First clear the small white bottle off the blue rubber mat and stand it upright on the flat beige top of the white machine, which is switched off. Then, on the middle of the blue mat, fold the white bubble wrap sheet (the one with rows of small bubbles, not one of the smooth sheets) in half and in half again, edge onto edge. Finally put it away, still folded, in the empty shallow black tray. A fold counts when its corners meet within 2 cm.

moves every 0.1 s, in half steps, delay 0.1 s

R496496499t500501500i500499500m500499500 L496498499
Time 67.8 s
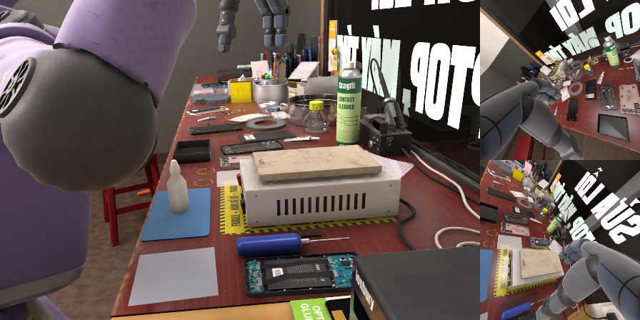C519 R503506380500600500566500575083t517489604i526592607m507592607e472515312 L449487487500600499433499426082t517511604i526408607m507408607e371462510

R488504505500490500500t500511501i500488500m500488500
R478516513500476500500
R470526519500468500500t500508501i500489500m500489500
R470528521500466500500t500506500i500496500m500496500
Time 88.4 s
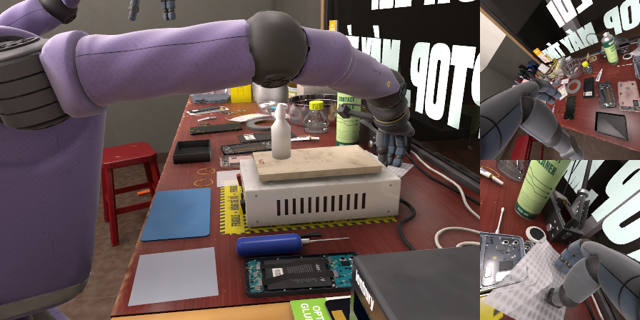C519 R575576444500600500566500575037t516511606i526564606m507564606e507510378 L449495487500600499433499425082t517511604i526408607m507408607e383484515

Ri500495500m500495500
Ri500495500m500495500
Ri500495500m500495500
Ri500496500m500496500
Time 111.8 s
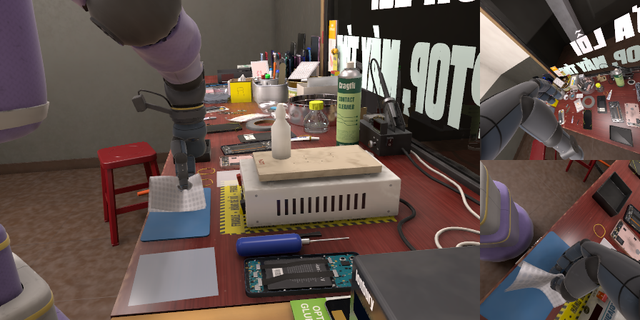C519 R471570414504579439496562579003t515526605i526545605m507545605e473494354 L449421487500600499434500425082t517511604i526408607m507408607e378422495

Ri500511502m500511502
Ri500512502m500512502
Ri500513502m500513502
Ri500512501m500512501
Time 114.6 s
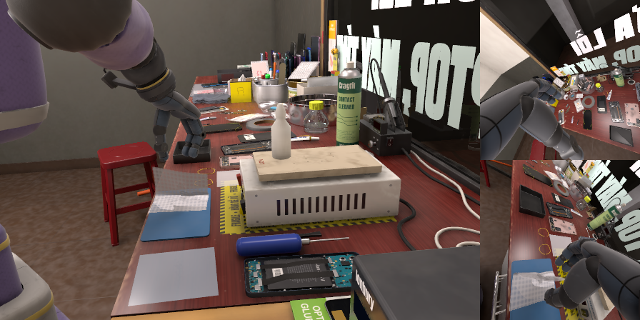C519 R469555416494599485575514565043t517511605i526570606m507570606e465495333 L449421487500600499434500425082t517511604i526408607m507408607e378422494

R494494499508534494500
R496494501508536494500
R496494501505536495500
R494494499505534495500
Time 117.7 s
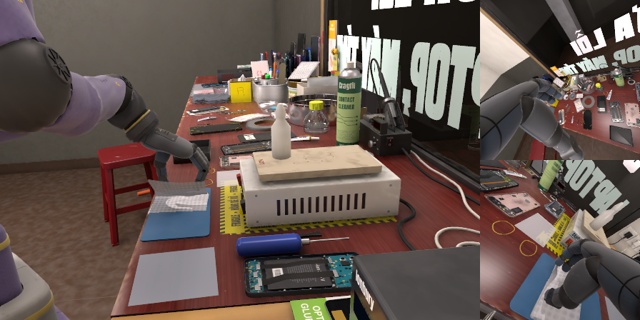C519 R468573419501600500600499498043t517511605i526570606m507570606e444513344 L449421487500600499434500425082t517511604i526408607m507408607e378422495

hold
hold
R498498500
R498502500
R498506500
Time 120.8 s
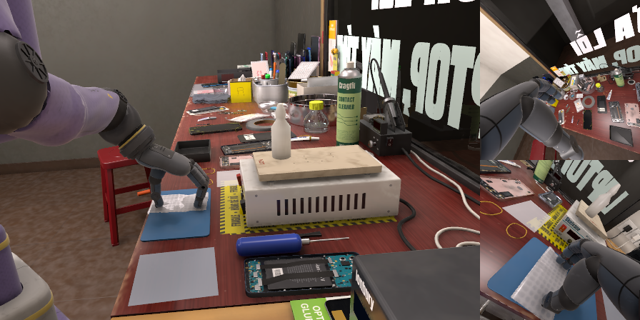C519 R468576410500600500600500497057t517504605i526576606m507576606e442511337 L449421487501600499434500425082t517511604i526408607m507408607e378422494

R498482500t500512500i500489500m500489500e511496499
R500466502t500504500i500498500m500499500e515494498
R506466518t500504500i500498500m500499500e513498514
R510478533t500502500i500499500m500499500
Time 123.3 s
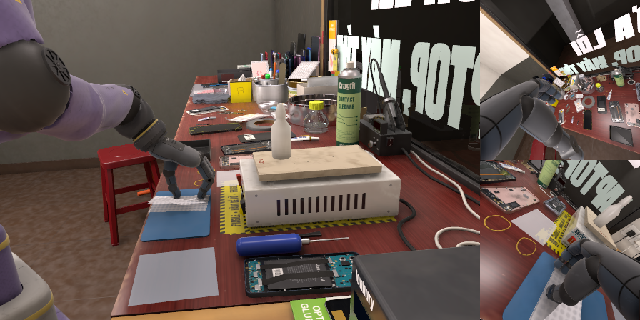C519 R472576419501600500600499497032t517517606i526564606m507564606e444513345 L448421487501600499434500425082t517511604i526408607m507408607e378422495

R498498500
Ri500499500
Rt500501500m500499500
hold
hold
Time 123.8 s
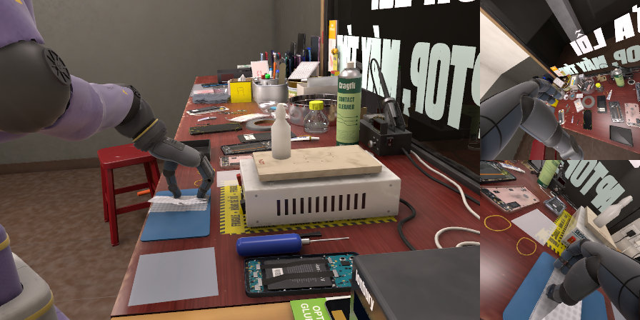C519 R471576419500600500600500497030t517518606i526563606m507563606e444513345 L449421487500600499434500425082t517511604i526408607m507408607e378422495

R498504500
R498510500i500499500
R496512499
R497514497
R497516497
hold
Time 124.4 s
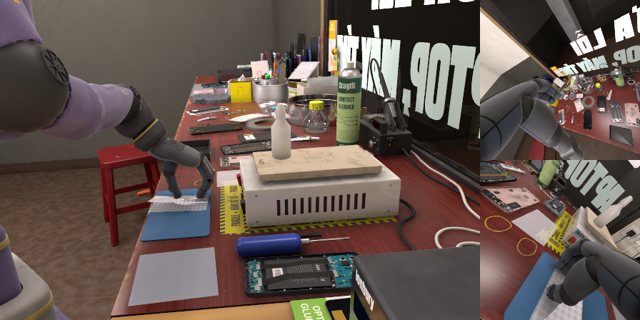C519 R472576419500600500600500497030t516517606i526562606m507562606e444513346 L448421487501600499434500425082t517511604i526408607m507408607e378422495

hold
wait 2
R497500497
R493500494500498500500
R484502488500496500500
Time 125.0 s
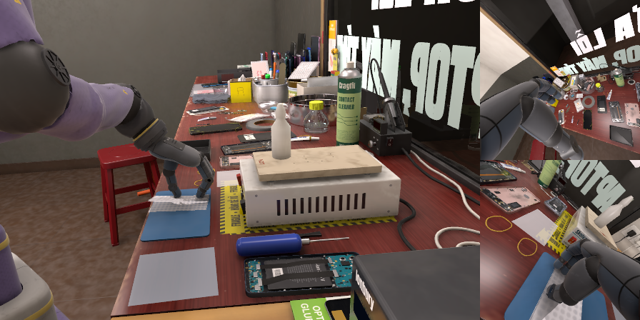C519 R471576419500600500600500498029t517518606i526562606m507563606e443513345 L449422487500600499434500425082t517511604i526408607m507408607e378422495

R473502483500496500500
R466502481500494502500
R465502483500494502500
R465502483500494502500
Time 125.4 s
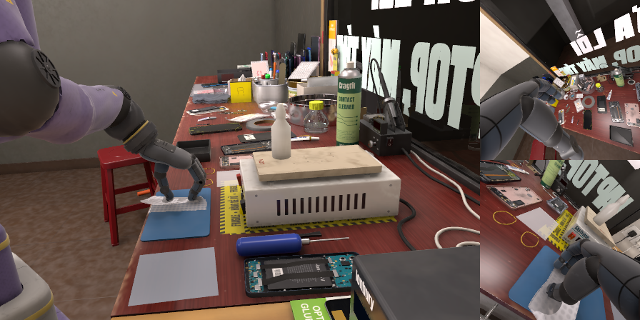C519 R466576416500600500600500502028t517519606i526563606m507563606e442513342 L449421487501600499434500425082t517511604i526408607m507408607e378422494

R465502483500494502500
R465502483500494502500
R471502484500496500500
R480502489
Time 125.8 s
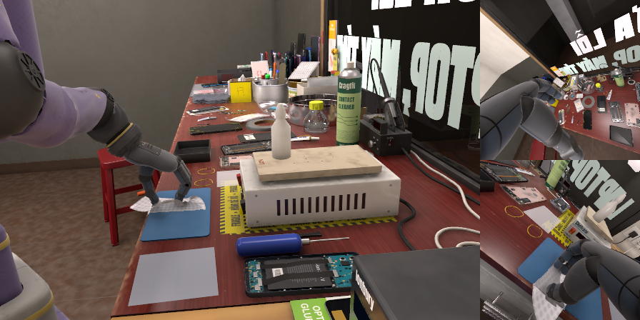C519 R460576413500600500600500506029t517519606i526563607m507563607e440512338 L449421487500600499434500425082t517511604i526408607m507408607e378422494

R489502495500498502500
hold
hold
R495480497t500499500i500499500
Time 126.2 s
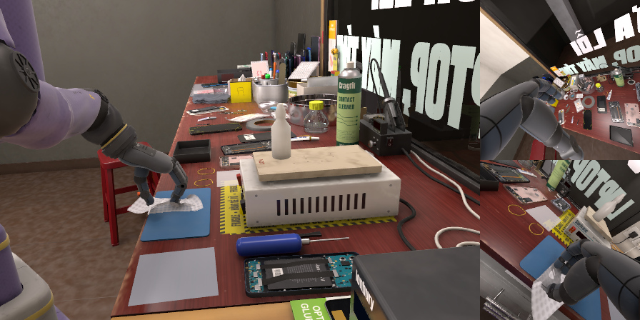C519 R459576413500600500600500507029t517519606i526563607m507563607e440512337 L449421487500600499434500425082t517511604i526408607m507408607e378422494

R495458497t500495500i500503500m500503500e514492493
R499442498t500491500i500508500m500508500e518490492
R500438494t500491500i500509500m500509500e516490492
R500442492
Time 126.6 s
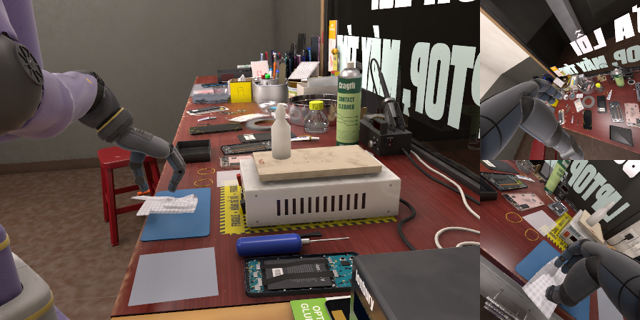C519 R459566412499600500600501507042t517512606i526569607m507569607e442510335 L449421487500600499434500425082t517511604i526408607m507408607e378422494

R500450492
R499470496
R498488500t500499500
hold
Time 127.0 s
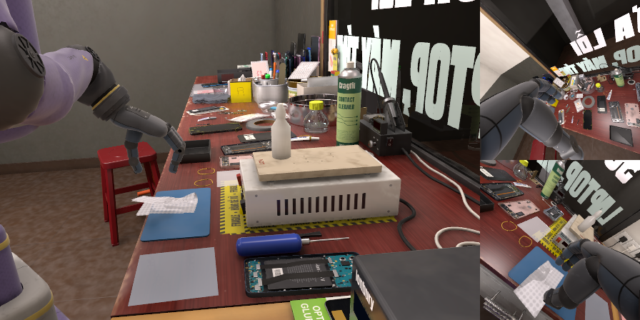C519 R459559411499600500600501507048t517509606i526572606m507572606e444509334 L449421487500600499434500425082t517511604i526408607m507408607e378422494

hold
R510520500500514500500t500505500i500495500m500495500
R524540502500526500500
R526548502500528500500t500505500i500495500m500495500
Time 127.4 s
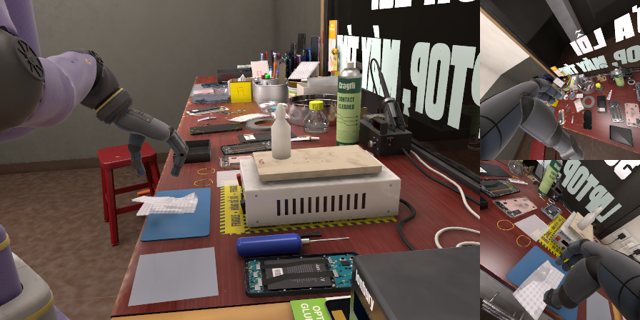C519 R463565412499600500600501494040t517512606i526568607m507568607e442511336 L449421487500600499434500425082t517511604i526408607m507408607e378422494

R522544501498524500500t500501500i500499500m500499500
R514538501500516498500t500502500i500498500m500499500
R504532501500506498500t500502500i500498500m500498500e499504514
R498526500m500499500
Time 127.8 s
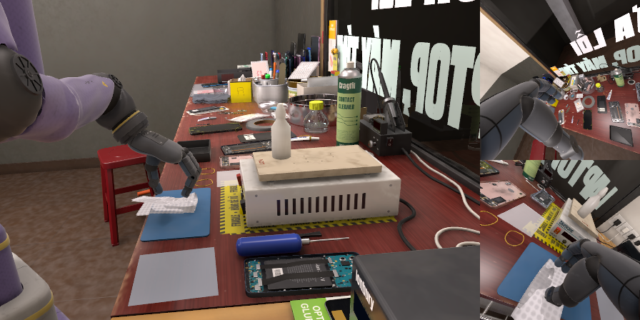C519 R465573412500600500599500485037t517514606i526566607m507566607e439513340 L449421487500600499434500425082t517511604i526408607m507408607e378422494

R498518500t499500500i500499500
R496510499t500502500i500498500m500499500
hold
hold
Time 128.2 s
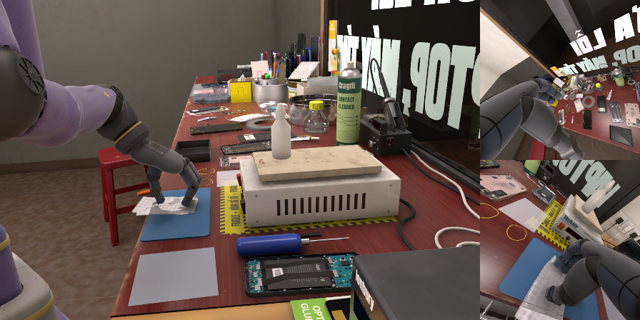C519 R465576412500600500599500485032t517517606i526564607m507564607e439513341 L449421487500600499434500425082t517511604i526408607m507408607e378422495

Rt500502500i500498500m500499500
hold
R498498500
R498500500m500499500
R498502500
Ri500499500
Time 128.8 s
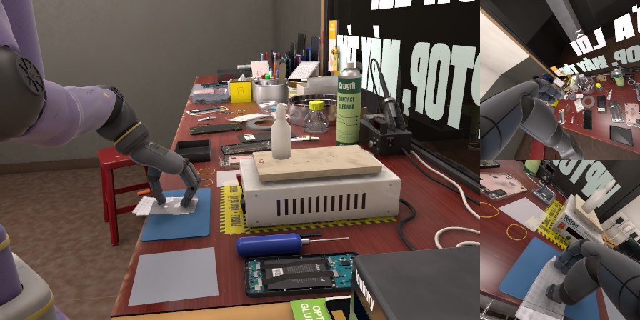C519 R465576412500600500599500485030t517517606i526563606m507563606e439513341 L449421487501600499434500425082t517511604i526408607m507408607e378422495

R498502500
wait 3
R498500500500496502500
R500500500500490500500
R502500500500486500500
R502500500502484500500
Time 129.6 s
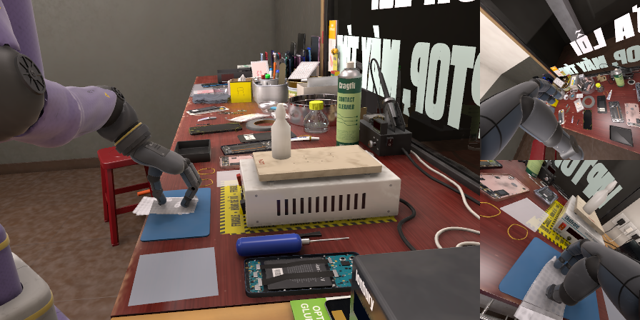C519 R466576412500600499600500491030t517517606i526562606m507562606e440513340 L449421487500600499434500425082t517511604i526408607m507408607e378422495

R502500500502484500500t500501500
R500500500500486500500
R500500500500490500500
R500500500500492500500
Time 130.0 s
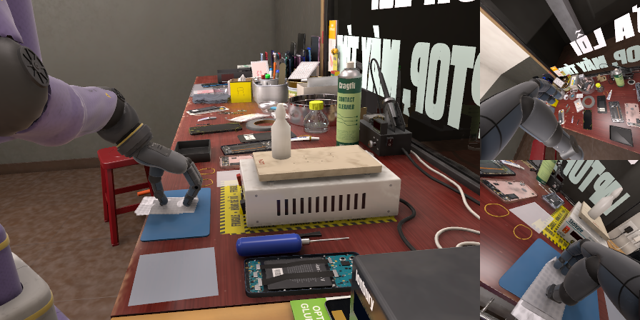C519 R466576412500600500600500501029t517517606i526562606m507562606e442511338 L449421487501600499434500425082t517511604i526408607m507408607e378422495

hold
Rm500500501
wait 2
R494500500t500501500i500499500
R488500499
